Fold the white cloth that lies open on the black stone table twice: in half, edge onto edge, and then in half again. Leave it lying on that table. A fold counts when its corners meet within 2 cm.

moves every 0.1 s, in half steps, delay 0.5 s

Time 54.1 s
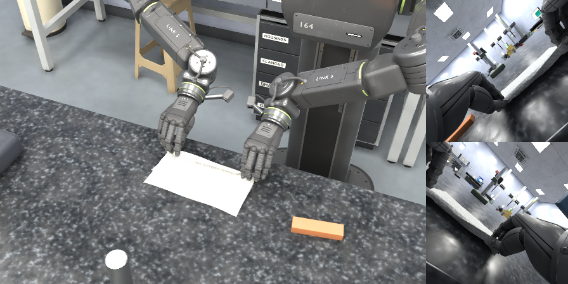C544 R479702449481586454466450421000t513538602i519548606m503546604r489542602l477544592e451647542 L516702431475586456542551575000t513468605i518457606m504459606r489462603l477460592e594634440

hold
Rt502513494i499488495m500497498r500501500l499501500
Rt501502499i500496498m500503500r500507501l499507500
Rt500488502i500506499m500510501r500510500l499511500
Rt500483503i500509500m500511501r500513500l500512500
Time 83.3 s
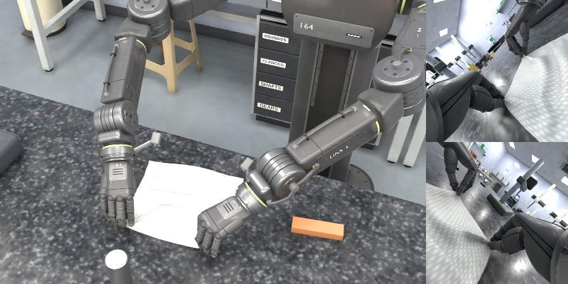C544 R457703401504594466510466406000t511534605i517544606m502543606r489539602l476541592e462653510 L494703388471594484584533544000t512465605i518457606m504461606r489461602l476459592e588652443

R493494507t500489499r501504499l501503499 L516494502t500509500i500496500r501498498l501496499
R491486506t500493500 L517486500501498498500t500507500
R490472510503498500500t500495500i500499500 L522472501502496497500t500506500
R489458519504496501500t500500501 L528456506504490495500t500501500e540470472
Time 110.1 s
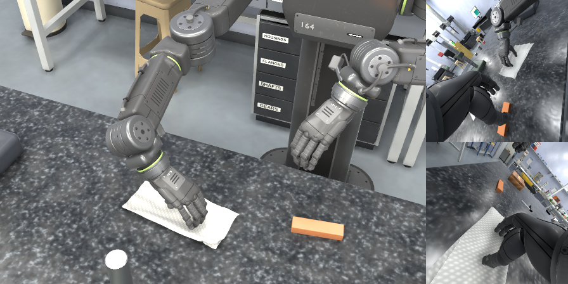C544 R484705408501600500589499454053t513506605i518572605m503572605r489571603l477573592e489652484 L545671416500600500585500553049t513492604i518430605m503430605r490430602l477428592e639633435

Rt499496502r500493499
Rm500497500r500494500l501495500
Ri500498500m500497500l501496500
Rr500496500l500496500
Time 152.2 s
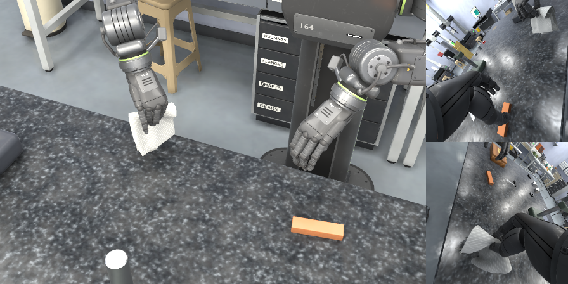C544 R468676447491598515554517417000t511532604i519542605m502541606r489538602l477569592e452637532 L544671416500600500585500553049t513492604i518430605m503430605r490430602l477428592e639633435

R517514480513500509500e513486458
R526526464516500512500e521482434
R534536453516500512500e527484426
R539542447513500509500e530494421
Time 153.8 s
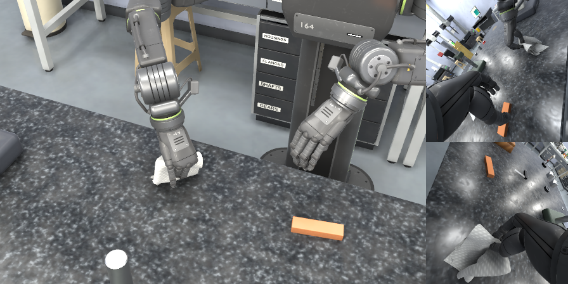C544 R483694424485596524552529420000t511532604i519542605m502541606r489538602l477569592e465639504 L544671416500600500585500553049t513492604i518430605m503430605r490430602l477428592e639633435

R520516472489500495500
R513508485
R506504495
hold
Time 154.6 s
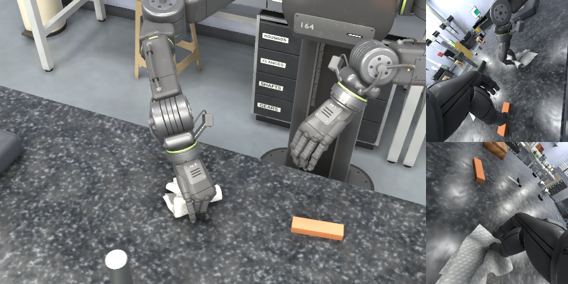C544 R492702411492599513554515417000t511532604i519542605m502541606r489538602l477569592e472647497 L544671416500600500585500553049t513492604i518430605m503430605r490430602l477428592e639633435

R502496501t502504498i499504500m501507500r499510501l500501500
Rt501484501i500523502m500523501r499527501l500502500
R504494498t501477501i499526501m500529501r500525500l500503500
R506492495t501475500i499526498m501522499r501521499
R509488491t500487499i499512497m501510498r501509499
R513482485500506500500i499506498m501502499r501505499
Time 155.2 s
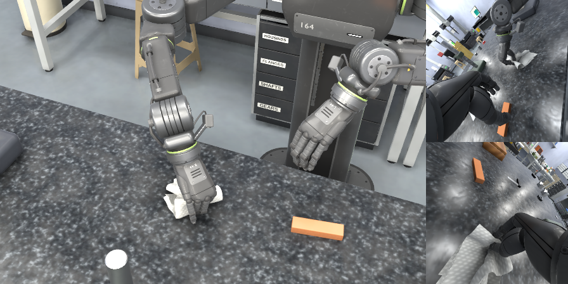C544 R492702410492599512554514417000t512532604i519542605m502542606r489540602l477569592e472647497 L544671416500600500585500553049t513492604i518430605m503430605r490430602l477428592e639633435

R514474481497512500500
R512456479496522499500r500502500
R505438484494528501500
R484422495493536500500
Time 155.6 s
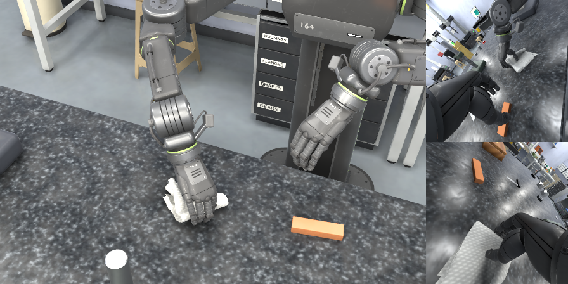C544 R492701410492599512554514417045t513511605i518567606m503569606r489567603l476572592e473647496 L544671416500600500585500553049t513492604i518430605m503430605r490430602l477428592e639633435

R459420509493542500500e474454528
R435428525491546499500e461458543
R417442533491546499500e457466553
R406460541491546499500e455476559
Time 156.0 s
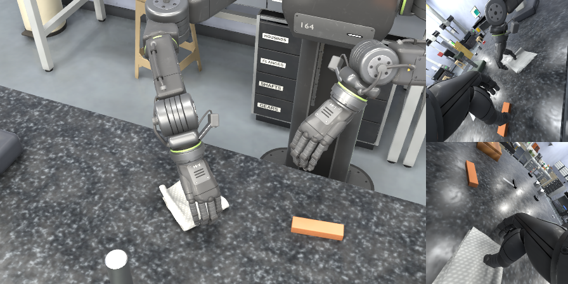C544 R494698407493599512549513414049t512509604i517570605m503570605r490570602l477572592e474645494 L544671416500600500585500553049t513492604i518430605m503430605r490430602l477428592e639633435

R399474543492546497500e459482557
R397488544494546498500
R396496541493548500500
R396506541493548500500
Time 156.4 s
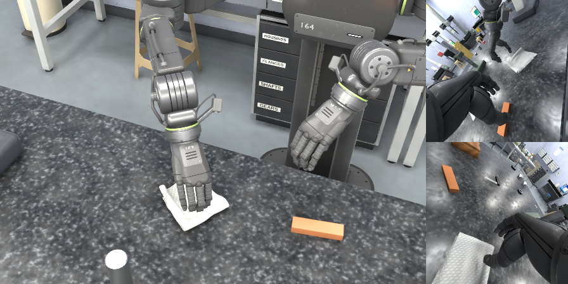C544 R488685407496600508527509404049t512509604i517570605m503570605r490571602l477572592e468637500 L544671416500600500585500553049t513492604i518430605m503430605r490430602l477428592e639633435

R399512538493546500500
R411514534493540500500
R428514527494532501500
R454508519497522500500
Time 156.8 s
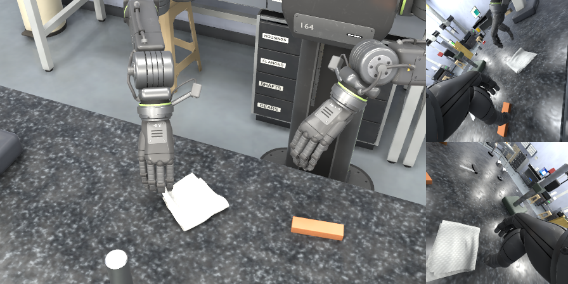C544 R472681413499600505502505400049t512509604i517570605m503570605r490571602l477572592e462634510 L544671416500600500585500553049t513492604i518430605m503430605r490430602l477428592e639633435

hold
hold
hold
hold
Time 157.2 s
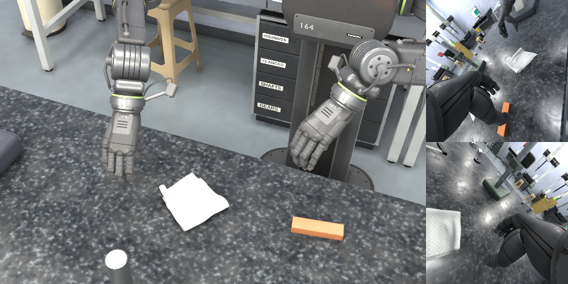C544 R456683419500600501477501403049t512509604i517570605m503570605r490571602l477572592e458636517 L544671416500600500585500553049t513492604i518430605m503430605r490430602l477428592e639633435

R512500504498492499500t500504501i500497500m500497500r500497500l500498500
R525504506498482499500t500506501i500492500m500495500r500492500l500492500
R540506509497470500500i500490500m500495500r500490500l500490500e496502509
R553510512497460500500t500504500i500495500m500495500r500495500l500496500
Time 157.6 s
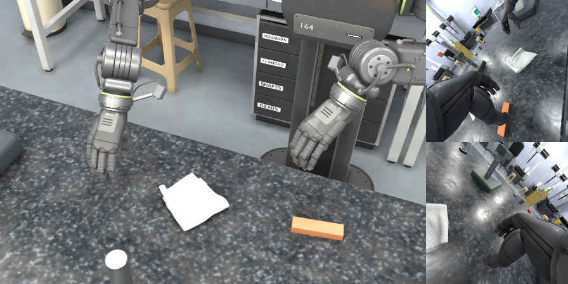C544 R451684420500600500470500404049t512509604i517570605m503570605r490571602l477572592e457636518 L544671416500600500585500553049t513492604i518430605m503430605r490430602l477428592e639633435

R559512513497454500500t500504500i500496500m500495500r500496500l500497500
R564514514498452499500t500504500m500495500
R564514514498450499500t500503499i500497499m500499499
R564516514498450499500t501511498i500494499m500497499
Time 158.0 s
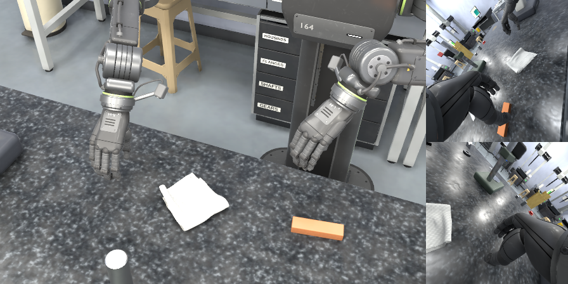C544 R453684420501600500476500403041t512512605i517565605m503566605r490566603l477567592e457636519 L544671416500600500585500553049t513492604i518430605m503430605r490430602l477428592e639633435

R562518513498450499500t500501500i500501500m500499500
R562520513498452499500
R562522513498452499500i500503501
R561524515498452499500i500501500
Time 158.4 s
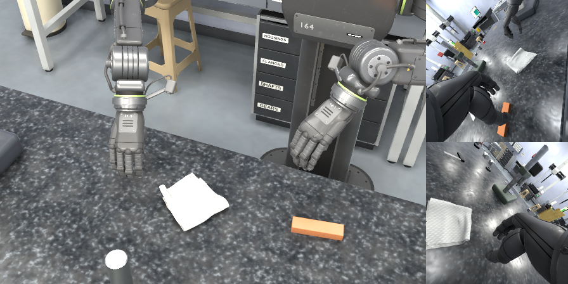C544 R464687423500600499503498400030t513517605i517559605m503560605r490560602l476563592e456638521 L544671416500600500585500553049t513492604i518430605m503430605r490430602l477428592e639633435

R559528513496450499500
R555534513497452498500e507526483
R545536510498456499500e510526480
R534536507498460499500e511524478
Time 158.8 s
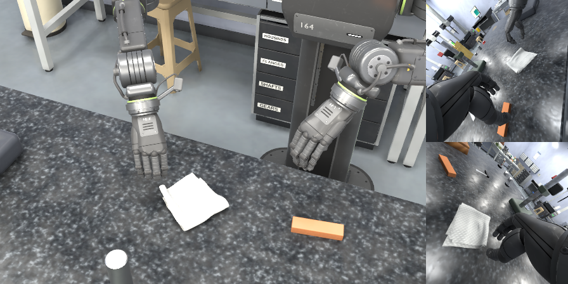C544 R473690424501600498530498405028t513519605i517560605m503559605r490560602l476563592e456641521 L544671416500600500585500553049t513492604i518430605m503430605r490430602l477428592e639633435

R523532506498468499500
R514526505498476499500
R508518503
hold
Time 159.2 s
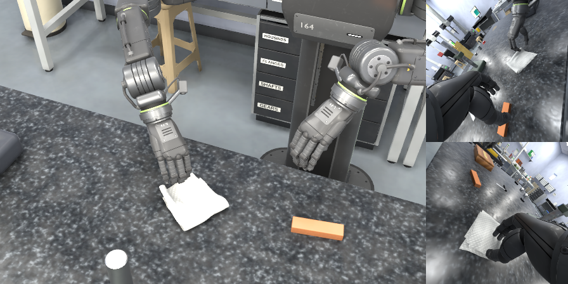C544 R482695426502600497554496416029t512519605i517560605m503559605r490560602l476562592e457645519 L544671416500600500585500553049t513492604i518430605m503430605r490430602l477428592e639633435

hold
hold
hold
hold
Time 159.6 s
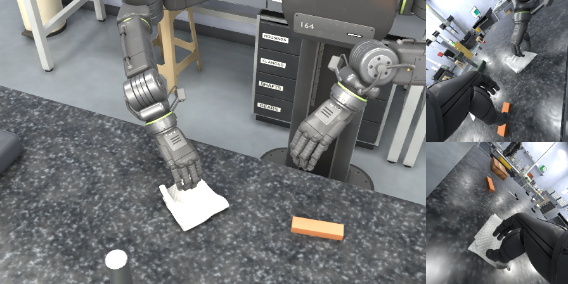C544 R485700427503600497566495425029t512519605i517560605m503559605r490560602l476562592e458648517 L544671416500600500585500553049t513492604i518430605m503430605r490430602l477428592e639633435

R503504502499498502500
R503510502
R504514501
R503514500502500501500
R503512500
R502510501
R502508501
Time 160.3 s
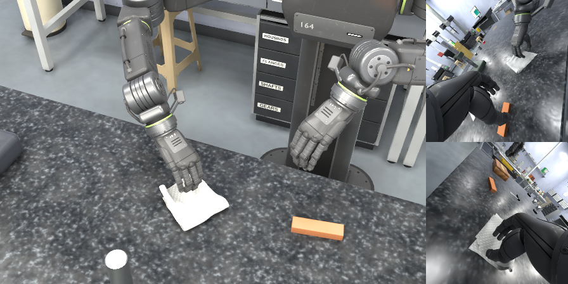C544 R485701427503600496567495426029t512519605i517560605m503559605r490560602l476562592e458649517 L544671416500600500585500553049t513492604i518430605m503430605r490430602l477428592e639633435

R502508501
R502508501
R503508502
R503508502
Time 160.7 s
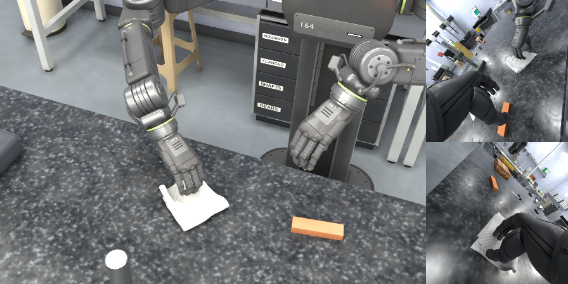C544 R485703426503600497567496426029t512519605i517560605m503559605r490560602l476562592e458650516 L544671416500600500585500553049t513492604i518430605m503430605r490430602l477428592e639633435

Rm500501500
hold
R500506503
Rt501501500
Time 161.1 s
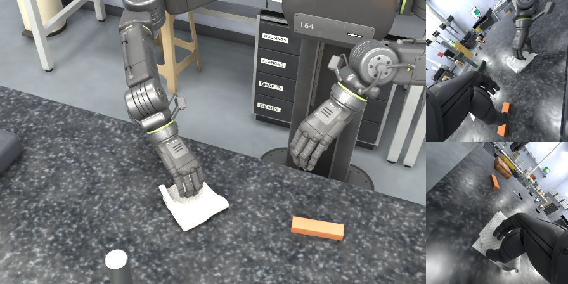C544 R485705426503600497567496426028t512519605i517560605m503559605r490560602l476562592e458651516 L544671416500600500585500553049t513492604i518430605m503430605r490430602l477428592e639633435

Rm500501501
hold
Ri501500501
hold
R502506501
R502506501500500500500t500505500i500495500m500495500r500494500l500496500
R503506502498500499500i500494500
Rt500505500i500493500m500495500r500494500l500496500
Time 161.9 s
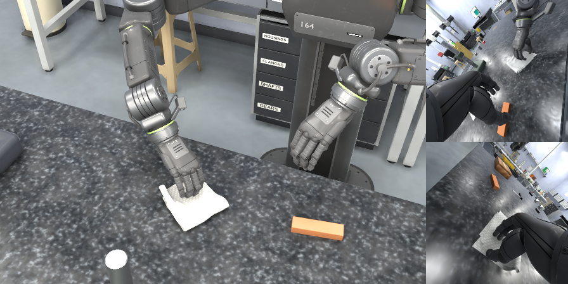C544 R485705426503600497567496426028t513519605i518559606m503559605r490560602l476562592e458651516 L544671416500600500585500553049t513492604i518430605m503430605r490430602l477428592e639633435

R499504504498500499500t500504500i500493500m500495500r500494500l500494500
Rt500504500i500493500m500495500r500494500
R498506503498500499500t500504500i500493499m500495500r500494500l501494500
R499506502498500499500t500505500i500492499m500495500r500494499l501493500
R500506503498500499500t500505500i500493499m500495500r500494499
R499506504497500498500t500506500i500494500m500495500r500494500l500494500
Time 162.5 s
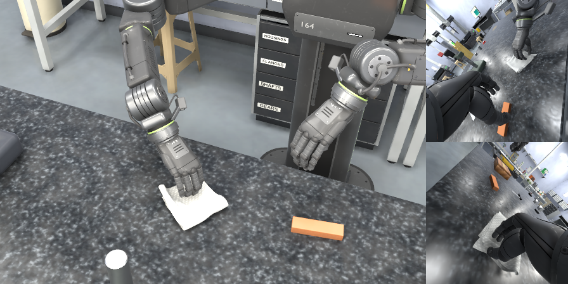C544 R486705426503600496567494426018t513524605i518554606m503554605r490554603l476558592e458651517 L545671416500600500585500553049t513492604i518430605m503430605r490430602l477428592e639633435

R499506504t500506500i500494499m500495500r500495500l500494500
R498506503497500498500t500508499i500493498m500494499r500495500l500494500
Rt500504499i500493498m500494500r500496500l500494499
Rt500507498i499497499m500498499
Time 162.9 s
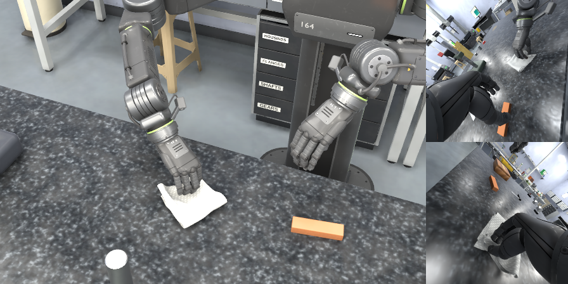C544 R485704426504600495567493426009t513527605i518548606m504549605r490547602l477552592e458652517 L544671416500600500585500553049t513492604i518430605m503430605r490430602l477428592e639633435

Rt501512496i499495498m500497498
Rt501517495i498493498m500496498
R500506503t501518494i499493497m500496498
Rt501517495
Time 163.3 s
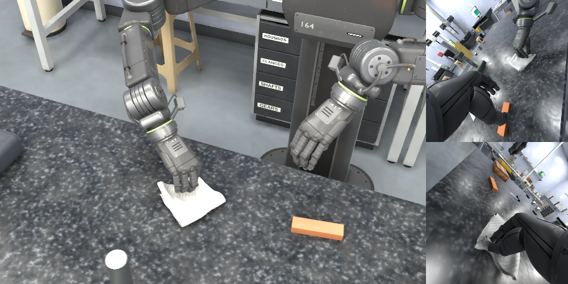C544 R485704426506600493567491426003t512529606i518544606m503546606r489541602l477544592e458652518 L544671417500600500585500553049t513492604i518430605m503430605r490430602l477428592e639633435

hold
hold
R500502503t502521492i499489496m501494498
R502498501503500500500t503526489i498486494m501493496
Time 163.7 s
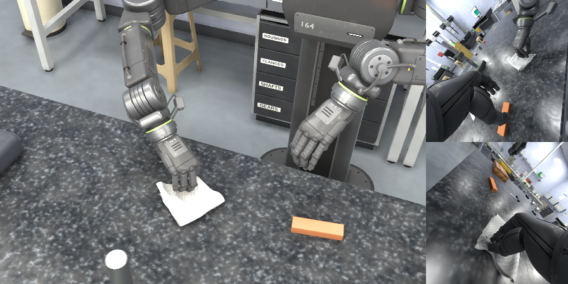C544 R485704426506600492567490426002t512529606i518542606m503545606r489538602l477540591e458652518 L544671416500600500585500553049t513492604i518430605m503430605r490430602l477428592e639633435

R503490500504500501500
R504482498508500503500t503526489m500492496
R506472495508500506500i494490495
R509466491509500509500
R511468488509500509500
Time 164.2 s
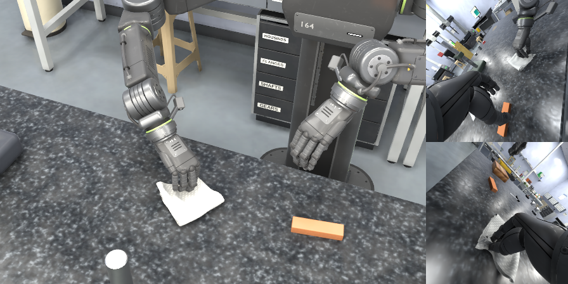C544 R485704427506600492567490426000t512531606i518544606m503545606r489538603l477540591e458652518 L544671416500600500585500553049t513492604i518430605m503430605r490430602l477428592e639633435

R511474488507500507500t503525489i495488494
R509482491
R505490496
Ri494489495m502493497
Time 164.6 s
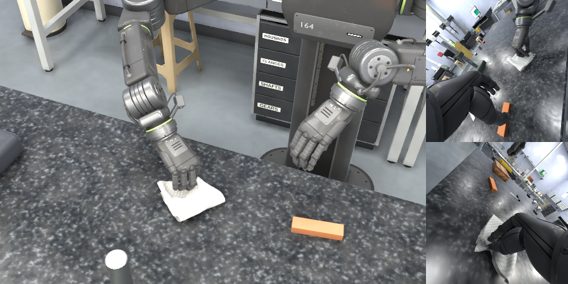C544 R485702426504600496567494426000t512533605i522541605m502543605r489538602l477540591e458650516 L544671416500600500585500553049t513492604i518430605m503430605r490430602l477428592e639633435

hold
hold
hold
hold
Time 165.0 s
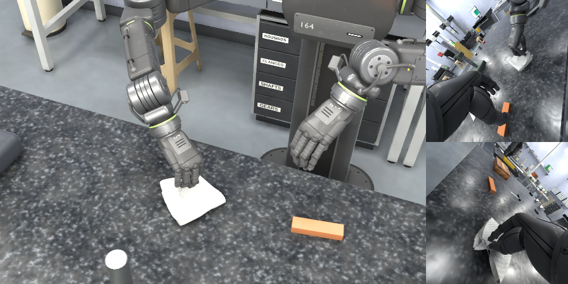C544 R487698424501600500567499426000t512533605i523541605m502543605r489538602l477540591e460648513 L544671416500600500585500553049t513492604i518430605m503430605r490430602l477428592e639633435

R498502506498502499500
R496508512497502498500
R493516517494502495500
R491522519493500493500
R491524516491500491500
R495524511493500493500
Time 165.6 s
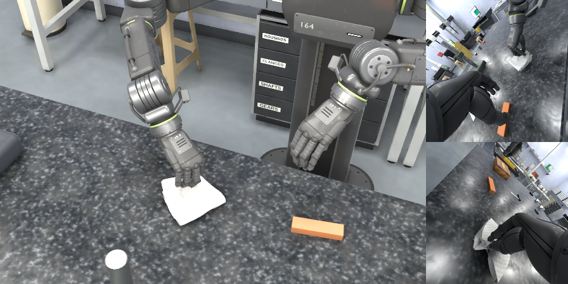C544 R487698424500600500567500426000t513533605i522541605m504544605r489538602l477540591e460648513 L544671416500600500585500553049t513492604i518430605m503430605r490430602l477428592e639633435

R497518508494500495500
R501512506
R502508504
R503504502498500499500
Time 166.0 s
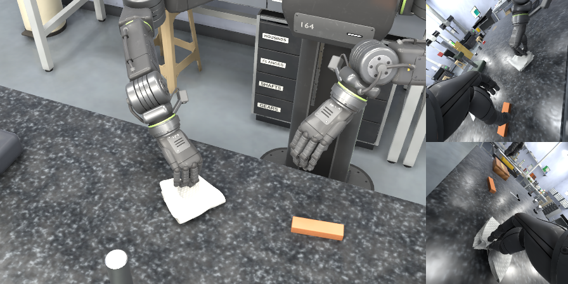C544 R486700426503600497566495425000t513533605i522541605m504544605r489538602l477540591e458650517 L544671416500600500585500553049t513492604i518430605m503430605r490430602l477428592e639633435

R502502501
hold
hold
hold
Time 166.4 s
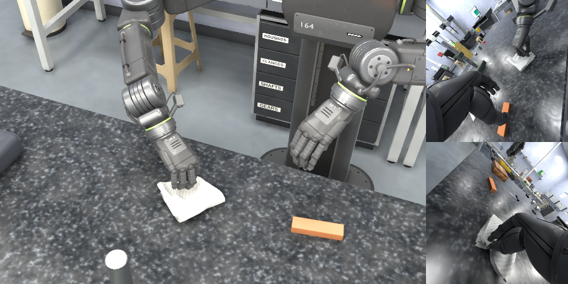C544 R485703427506600493566491426000t513533605i522541605m504544606r489538602l477540591e457652519 L544671416500600500585500553049t513492604i518430605m503430605r490430602l477428592e639633435

R502502501
hold
hold
R502504501
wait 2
